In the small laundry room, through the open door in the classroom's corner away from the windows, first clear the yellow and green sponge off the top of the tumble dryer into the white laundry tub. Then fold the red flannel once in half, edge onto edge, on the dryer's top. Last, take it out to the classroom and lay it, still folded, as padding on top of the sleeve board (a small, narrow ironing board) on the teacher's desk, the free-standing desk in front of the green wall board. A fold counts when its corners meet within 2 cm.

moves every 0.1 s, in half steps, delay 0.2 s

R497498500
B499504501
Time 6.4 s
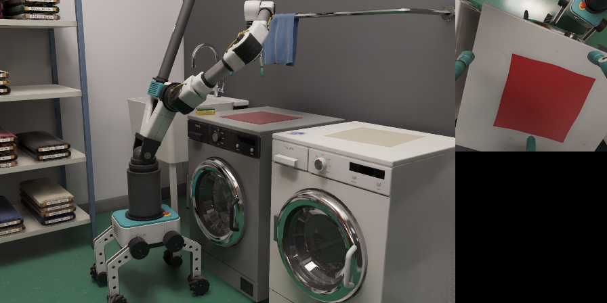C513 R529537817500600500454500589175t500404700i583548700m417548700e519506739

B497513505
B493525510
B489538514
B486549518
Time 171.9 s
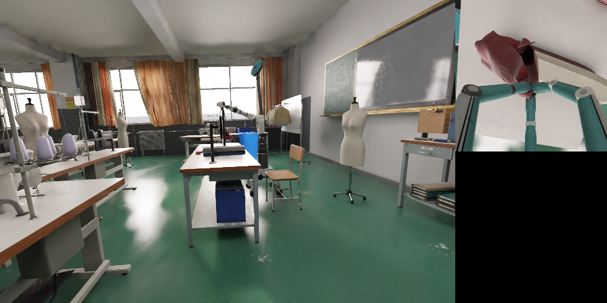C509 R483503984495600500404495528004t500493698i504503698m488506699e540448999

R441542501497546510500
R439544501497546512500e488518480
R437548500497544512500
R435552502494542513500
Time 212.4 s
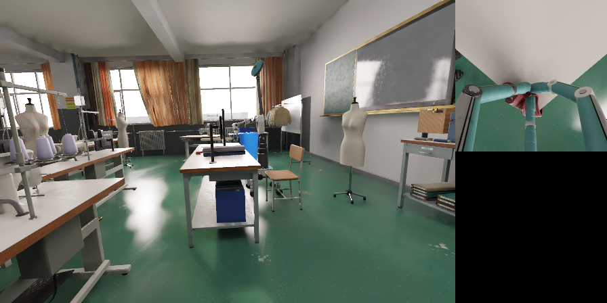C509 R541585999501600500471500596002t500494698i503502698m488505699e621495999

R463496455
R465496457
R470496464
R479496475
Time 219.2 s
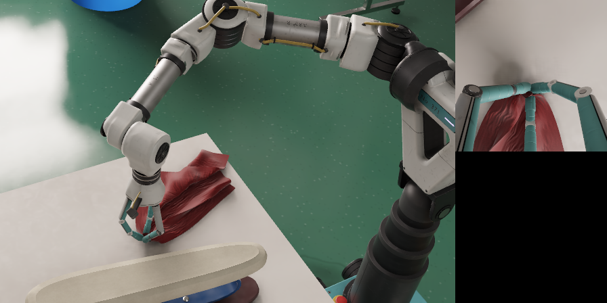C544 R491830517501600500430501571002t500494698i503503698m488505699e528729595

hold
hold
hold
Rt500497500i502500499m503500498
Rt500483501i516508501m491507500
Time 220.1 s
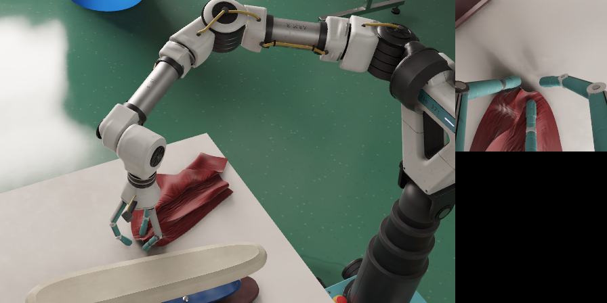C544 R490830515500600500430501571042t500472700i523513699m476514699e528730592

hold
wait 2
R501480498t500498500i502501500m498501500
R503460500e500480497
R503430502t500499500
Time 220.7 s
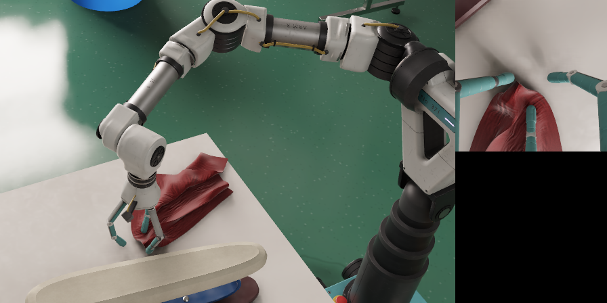C544 R490830515500600500430501571056t500465699i530517699m470517700e528730592

R507408507502502501500
R510390514
R512380521500504500500
R517374529501506498500
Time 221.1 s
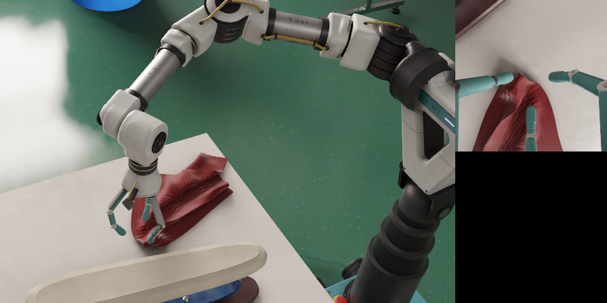C544 R490819516500600500430500571059t500464699i531518699m469518700e528724593

R518374534501506498500
R521376536501506498500
R521378536501506498500e519448540
R521384536500508500500
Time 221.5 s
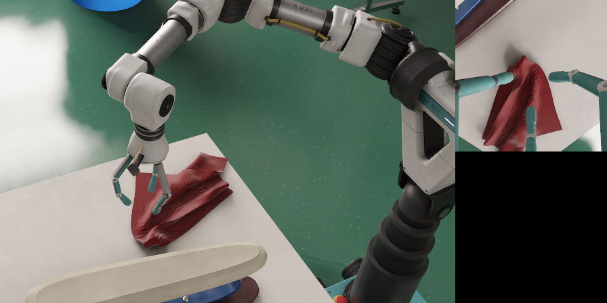C544 R492798521500600500432500573060t500464699i531518699m469518700e530715600

R519394533
R516416526501506498500
R511438520
R508464510
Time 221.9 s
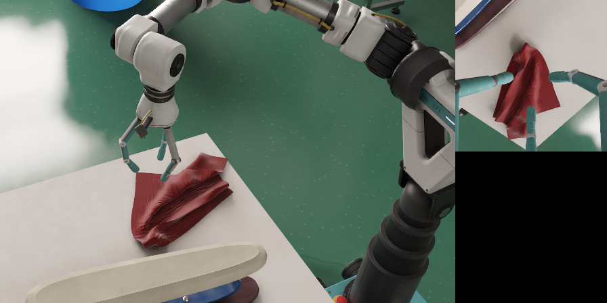C544 R495779527500600499435500576060t500464699i531518699m469518700e533707607

hold
R504494501502500501500
hold
hold
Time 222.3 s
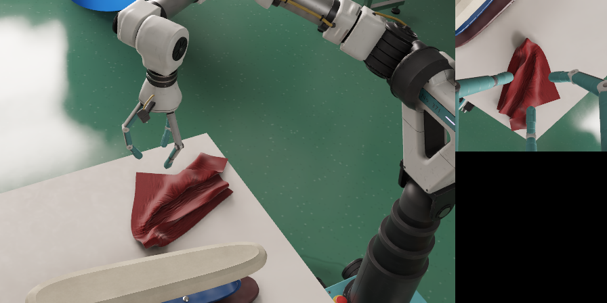C544 R496773529501600500436501577060t500464699i531518699m469518700e535704609

hold
R510510507500508497500t500494500i505503500m495503500
R517524514498516496500t500489500i510506500m490506500
R526542523497524493500t500485500i513508500m487508500
R531552529499530492500t500484500i514508500m486508500
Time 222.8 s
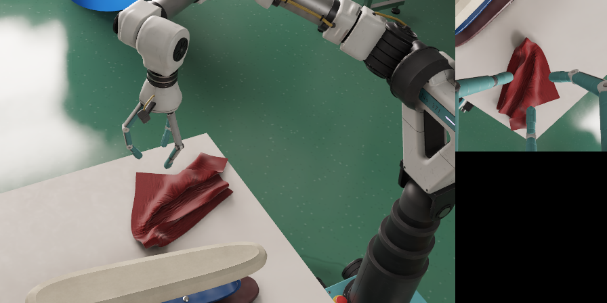C544 R496773529500600500437500577063t500462699i532519699m467519700e535704609

R534560531497534491500t500484500i515508500m486508500
R536560532498536489500t500484500i515509500m485508500e506530543
R536562532497536491500t500484500i515509500m485508500e510526546
R536560532498534489500e509528543
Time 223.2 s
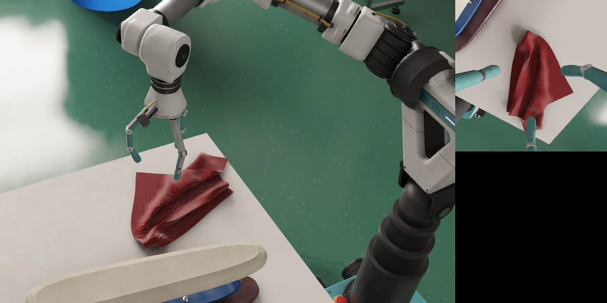C544 R501782533505600498450504587105t500441700i551529700m449529700e535709616

R536560532497534491500
R535560534498534489500
R535560534497536491500
R535560534497536491500
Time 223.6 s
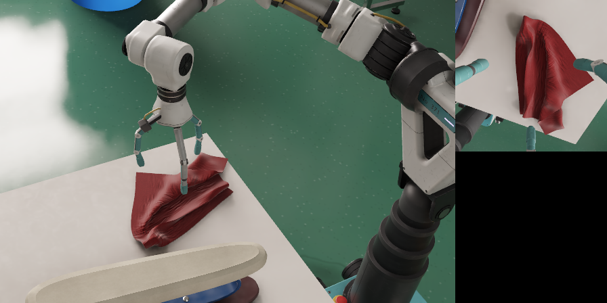C544 R507793539510599495470508595137t500425700i565538700m435537700e537713623

R536562532497534491500
R535562534498534489500
R535562534498534489500
R536560532498534489500
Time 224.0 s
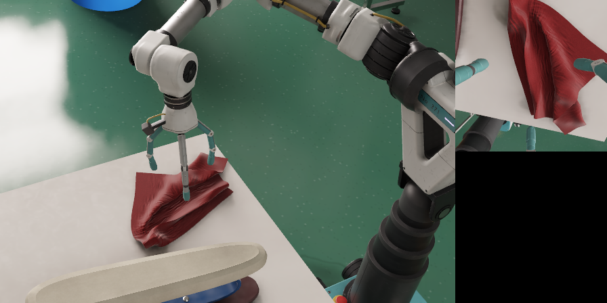C544 R513803544514599491491511599138t500425700i565538700m435537700e540719631

R531550529499530492500
R526540523497524493500
R515524513
hold
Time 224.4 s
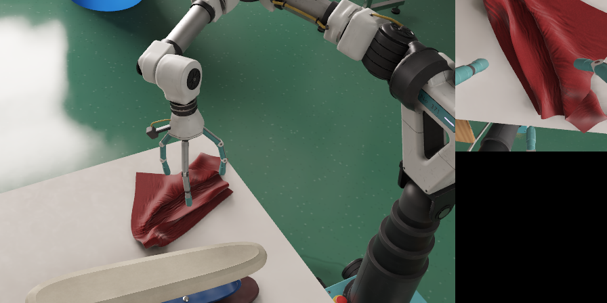C544 R519814550518597486511512599138t500425700i565538700m435537700e543725638

R504500501500502500500
hold
hold
hold
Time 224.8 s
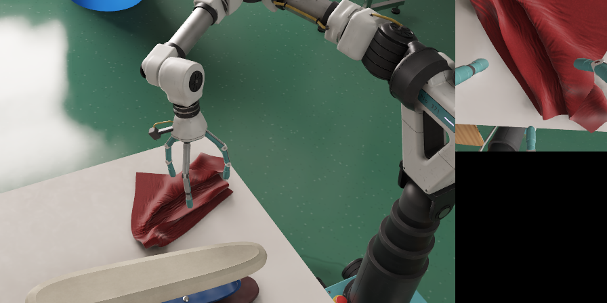C544 R520817551519597484517512598138t500425700i565538700m435537700e544726641

R506514495e498496496
R507532490e494500491
R509548487e488510482
R508554489
R506550492
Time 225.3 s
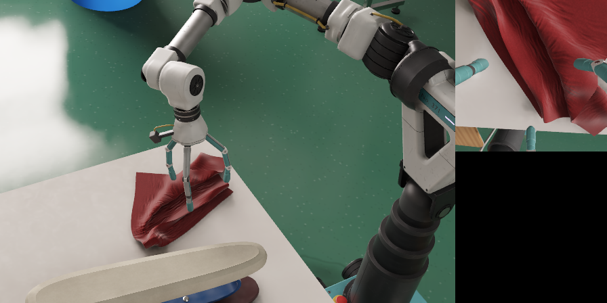C544 R521821550519597484518512598138t500425700i565538700m435537700e544726640

R501540498
R500540503i501498501
R498546506
R500550507i504497502
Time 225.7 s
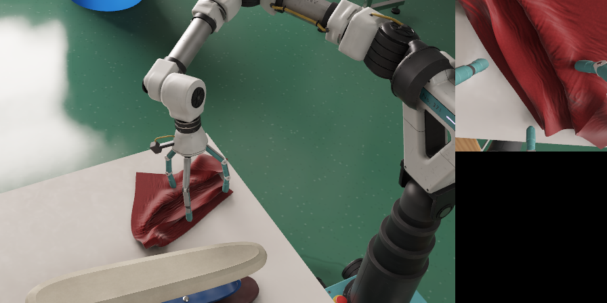C544 R521827549517598486518511598137t500425700i563540698m435537700e542728637

R503552507i507497503
R507550505i511497504
Ri514497505
Ri517497505
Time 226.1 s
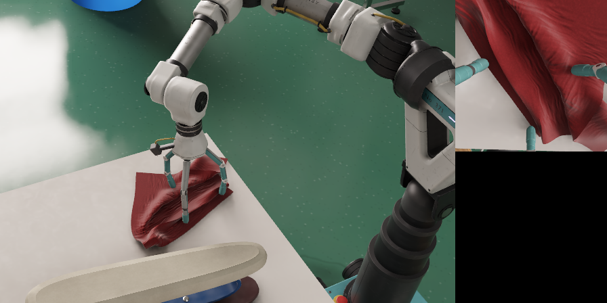C544 R519829550512599488518509598133t500425700i556538696m435537700e541728636

Ri519497505
Ri521498505
Ri522497504
R508538506i522496503
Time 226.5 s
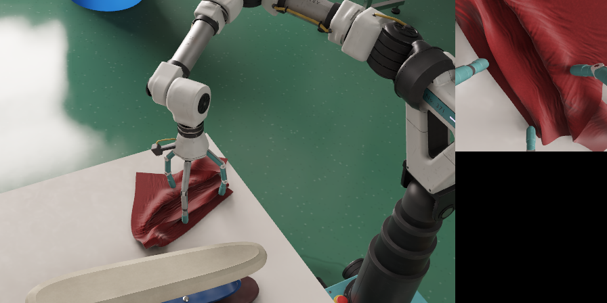C544 R519829550510599490518508598132t500425700i555538697m435537700e541727635

R508522506i523495502
R508506503488496482500i523496502
R509490501492496487500i524497501
R509484497500496497500i524498499
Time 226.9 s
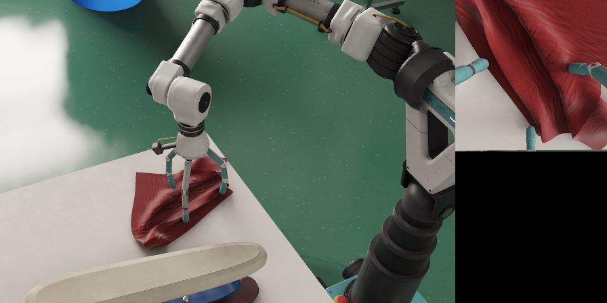C544 R519828550511599490518508598132t500425700i557535701m435537700e541727636

R512486494507496507500i519500497e495484489
R517488490515498517500i509503497e488474475
R518488488518498523500i501504498e486466468
R518486488522500528500i490504500
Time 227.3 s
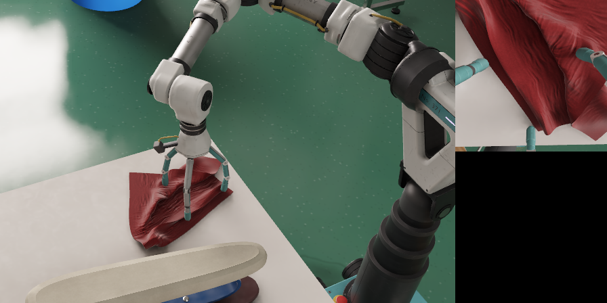C544 R520826550509599493517505598145t500425700i580533700m435537700e541726636

R517488490524500529500i486503500
R513496492522500528500i489501500
R506504495518500523500
R504514498513500516500i498500500e486508468
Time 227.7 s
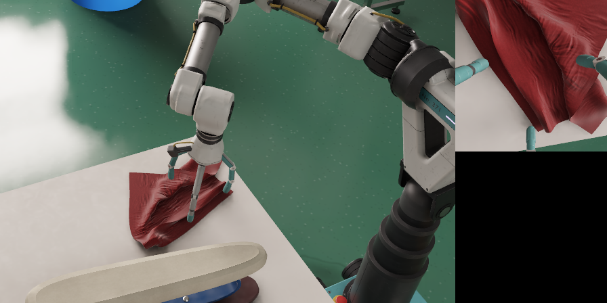C544 R521824549493600506517495598140t500425700i569538700m435537700e538720628

R502522501e491526489
R499526502
R498524503
R499518502
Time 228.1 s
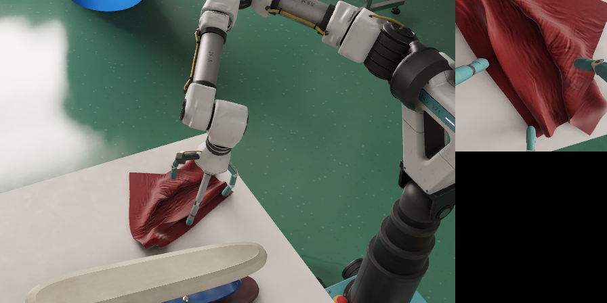C544 R521827550485598513517489598138t500425700i566538699m435537700e535720621

hold
hold
hold
R512504494502506501500
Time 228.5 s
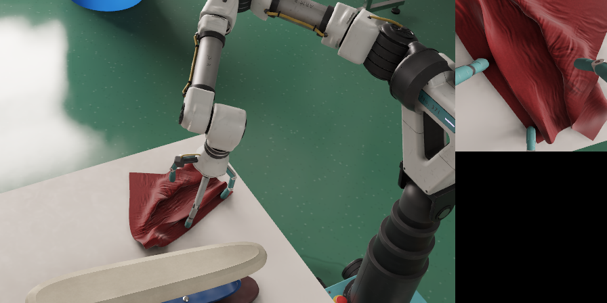C544 R521829550485598513517490598138t500425699i566538699m435538700e535722621

R522504486502514501500
R532504478502520501500m499500499
R537504475502524501500
R537504472502524501500t500499500m498499500
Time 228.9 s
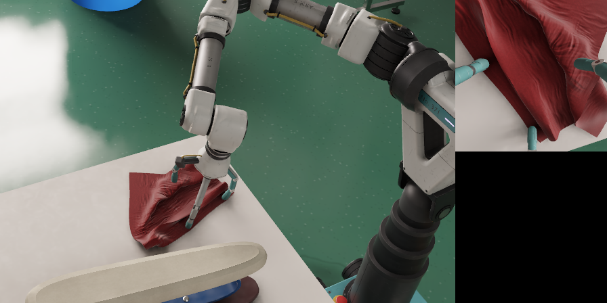C544 R522829549485598514522490597137t500425700i566538699m436539700e534722620

R538502470500524500500
R536502469500524500500m498498500
R534502468501524498500m497498500
R533502467503524500500t500499500m497498500
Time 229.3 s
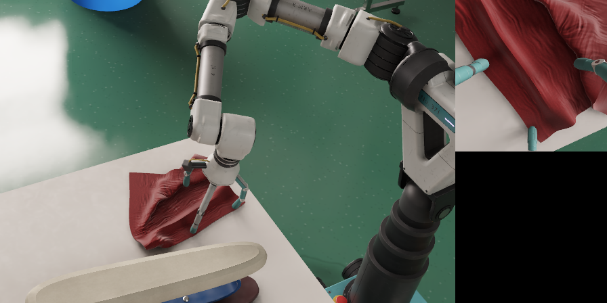C544 R528829544487598515535490593137t500425700i566538699m436539699e532722615

R531502466502524501500m496498500
R531504466502524501500t500498500m497498500e491502457
R528504466500524500500e493502461
R526504467501524498500m496498500
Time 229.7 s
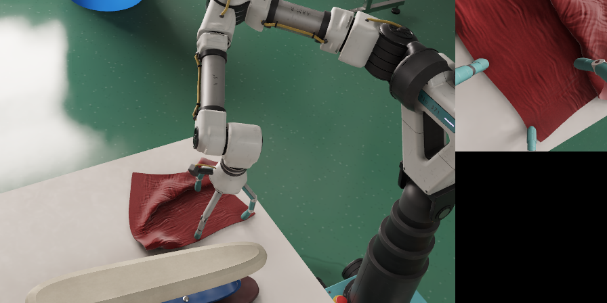C544 R533829539489598517548490587138t500425700i566538699m436538699e530723608

R524504468500522500500
R519504477
Rt500499500
hold
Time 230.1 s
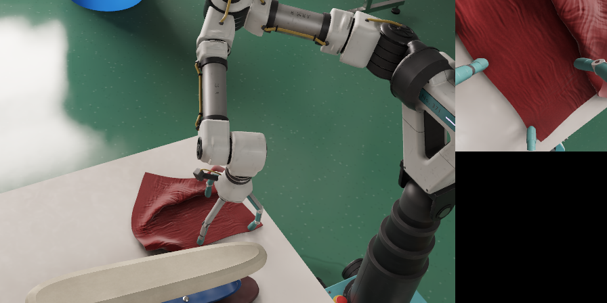C544 R537829534492598518560490580138t500424700i566538699m435538699e529723601

R504502498503502500500
Rm495498500
hold
Rt500501500
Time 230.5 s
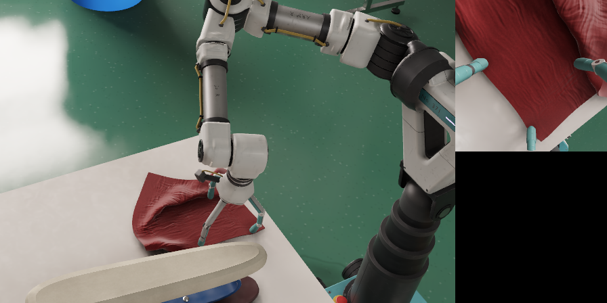C544 R537829533492598518561490579138t500424700i566538699m435537699e529723600

R503500500
R503486500m497500500
R503468500500498500500
R494440501500492500500
R483418503498482499500m502501500
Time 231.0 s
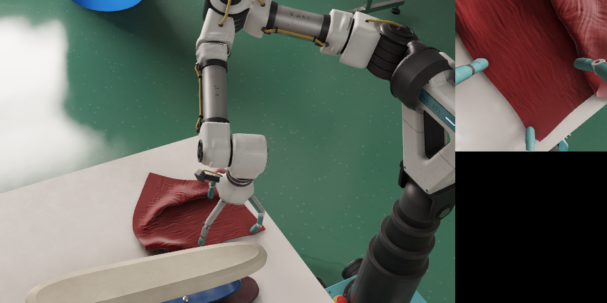C544 R537828533493598519561489578139t500424699i566538699m432536700e529723600

R468416507498472496500
R459426510497462493500m502501500
R453438511496458492500
R449444511496456492500m501500500e514482546
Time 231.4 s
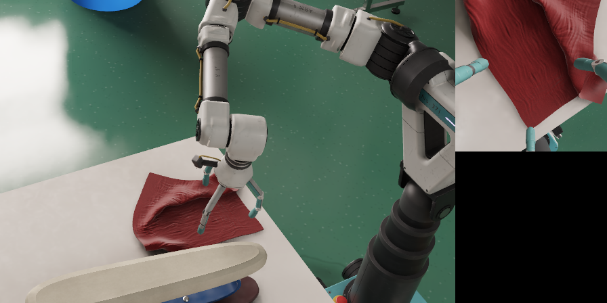C544 R534816533492598517552490585139t500425699i566538699m433538699e530718604

R450448509495456494500
R449448511496456495500
R452450510495456494500
R450448512495456494500
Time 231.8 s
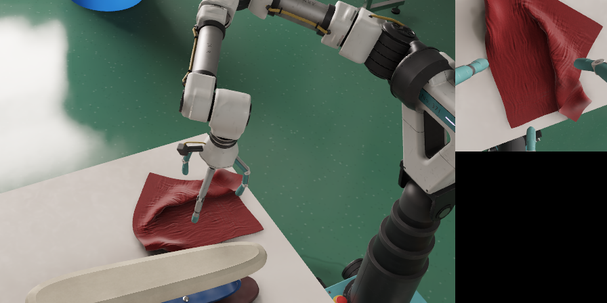C544 R525807535492599512528491596138t500425699i566538699m434538699e533715612

R450450512495456494500
R449448511496456495500
R450450509497456493500
R450448509497456493500
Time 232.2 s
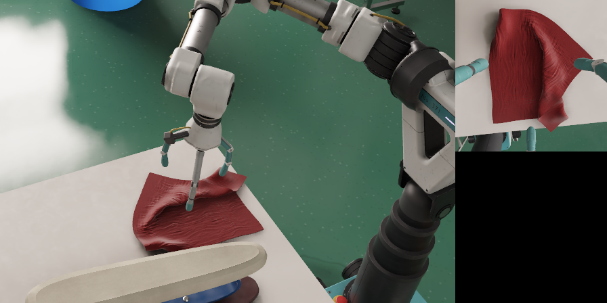C544 R516798537494600507502493600138t500425699i566538699m434538699e535714618

R450448509496456492500
R450448509495456494500
R452450510495456494500
R455454508496460495500
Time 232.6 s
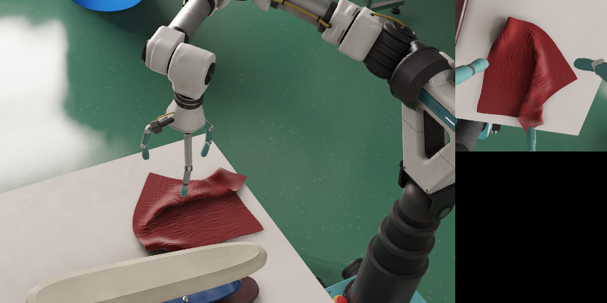C544 R507790539497600503475496597138t500425699i566538699m434538699e536713621

R465462508498468496500
R475472504497476498500
R486482502498486499500
hold
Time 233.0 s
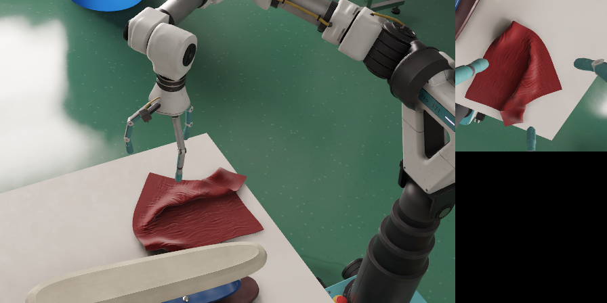C544 R500783540500600501454500589138t500425699i566538699m434538699e536713621

hold
hold
R503504500500506500500e502496501
R503512502501514498500
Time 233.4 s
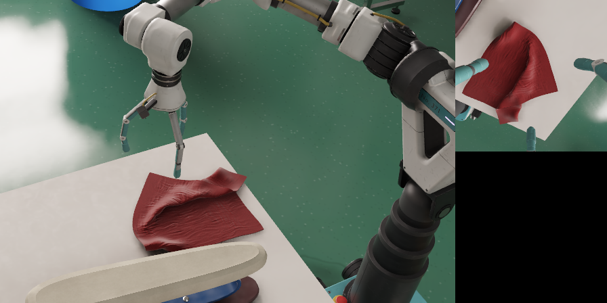C544 R498782540501600500451500587138t500425699i566538699m434538699e536713621

R504524505502526497500
R503532507503534495500
R503540509505540493500
R502542511503542492500
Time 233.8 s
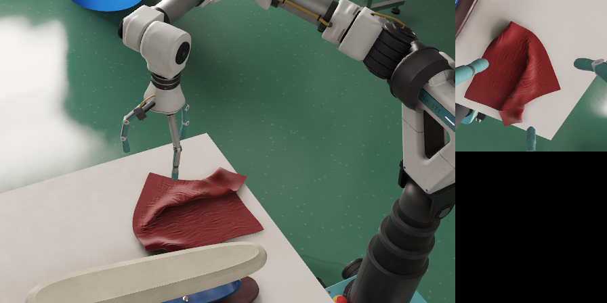C544 R498784541502600501459500591138t500425699i566538699m434538699e536712621

R502544511503544492500
R502544511503546492500
R502544511505546493500
R502544511505546493500
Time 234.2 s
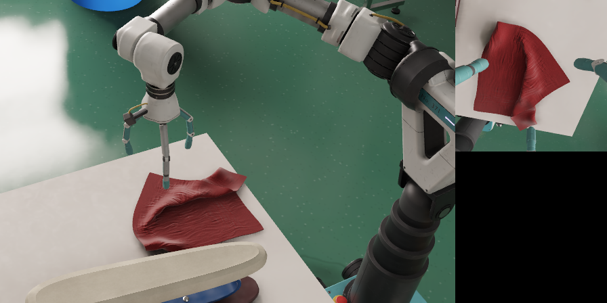C544 R499792543507600501483500599138t500425699i566538699m434538699e535715621

R502544511503544492500
R502544511503544492500
R502544511503544492500
R502544511505546493500
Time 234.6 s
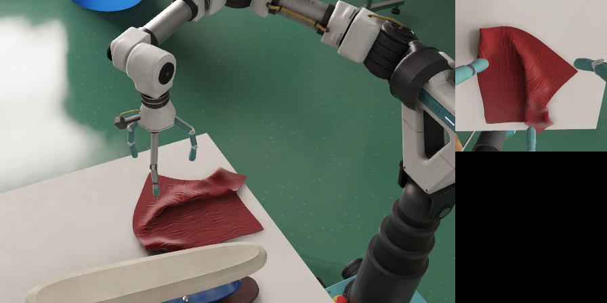C544 R499800545512599501510498599138t500425699i566538699m434538699e535719621

R501544513503546492500e499516504
R502544514503546492500e499514504
R502544514503544492500e500522507
R504544512505544493500e499522504
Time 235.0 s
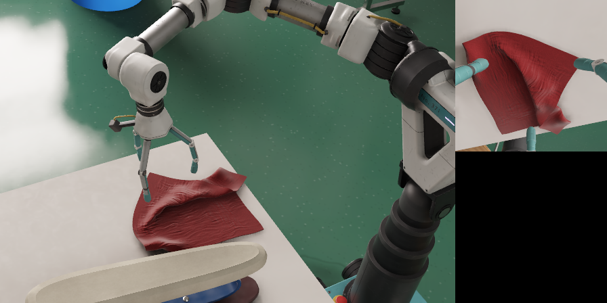C544 R499808547517599499536494593138t500425699i566538699m434538699e535722621

R503546509505540493500e499528504
R501548508503536495500e499524502
R503550507501526496500
R502550504500518497500
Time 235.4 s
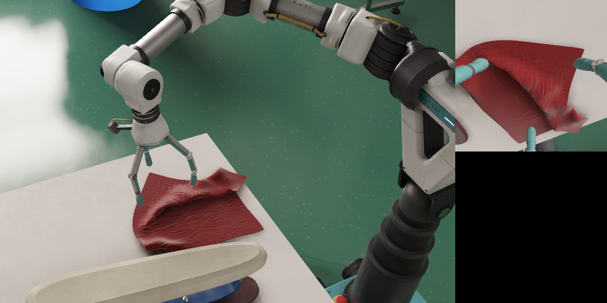C544 R499816549521598497558490581138t500425699i566538699m434538699e535725622

R503548502
R504544501
R503536500
R503526500
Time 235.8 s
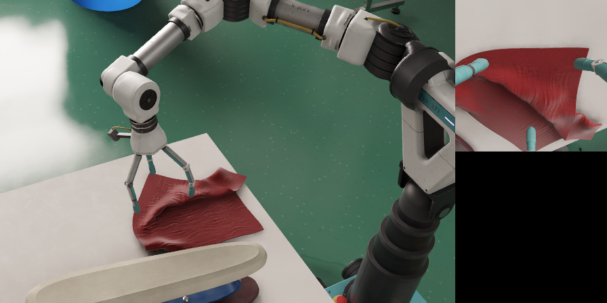C544 R499825549522597495566489574138t500425699i566538699m434538699e534729623

R503514500
R503506500
hold
hold
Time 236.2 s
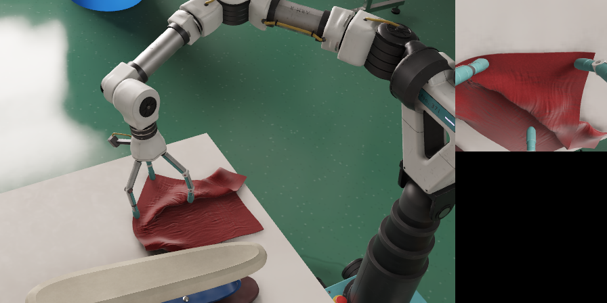C544 R499829549522597495566489575138t500425699i565538699m434538699e534731622

R494504501501490498500t500499500
R484504501501480498500
R476504503500472500500
R473504503498470499500
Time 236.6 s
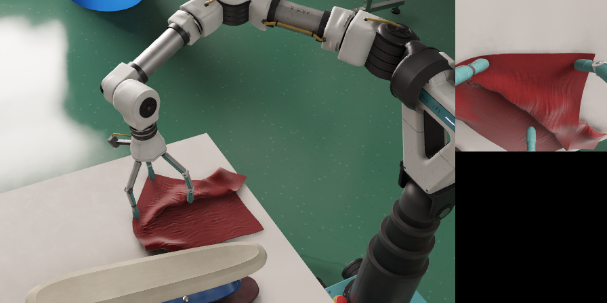C544 R499829549522597496564489576137t500426700i564539699m434538699e534731621

R472504502500468500500i502497501
R470504501501466498500t500497500
R470504501501466498500i504496501
R470504501501466498500
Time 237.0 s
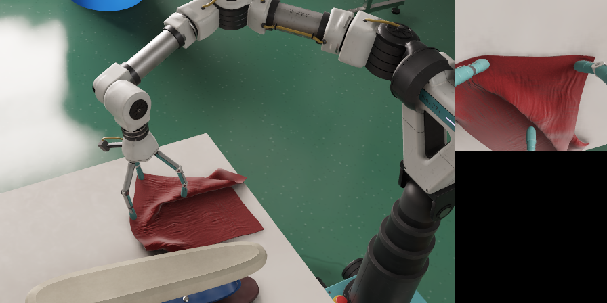C544 R494829550522598499550489586137t500426700i563540700m434538699e532732617

R470504501500466500500i505496500
R468504500500466500500i506496500
R468504500500466500500i506496499
R467504499501466498500
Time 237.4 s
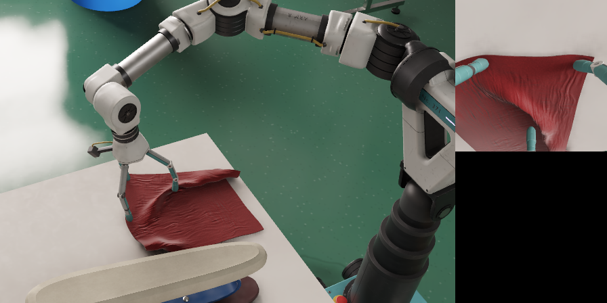C544 R488829550522598504532489594137t500425700i563539700m434538699e531733612

R468504497501466498500
R468504497501466498500i505497500
R470504498500468500500
R472504498500472500500i504498500
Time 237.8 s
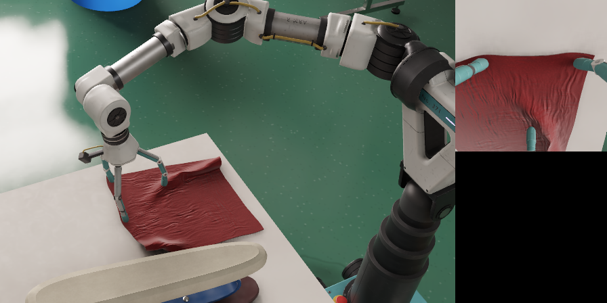C544 R483829550521597508513489598138t500424700i565537699m434538699e529733606

R481506499500480500500
hold
R497504500i505499500
hold
